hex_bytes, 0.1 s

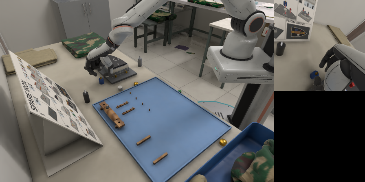R -200 512 785, 0 100 0, -97 0 25, 19, tips 24 38 155, 25 94 157, 8 62 105, -14 57 94, -30 56 85. Base. Camera 551, -1 61 79, 100 2 0

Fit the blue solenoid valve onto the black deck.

7F980081E800800800DC9800800800800800800800800800800800800800800800800800800
